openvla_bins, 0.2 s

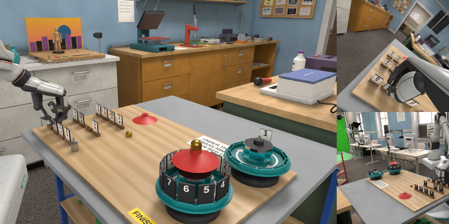R -441 29 1056, 5 92 39, 73 -29 61, 9, tips 21 51 177, 34 82 178, 9 81 178, -14 57 93, -30 55 85. Base. Camera 465, 2 -94 -34

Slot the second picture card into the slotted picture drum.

128 128 128 128 128 128 1 128 130 128 128 125 128 128 125 128 128 128 128 128 128 128 128 128 128
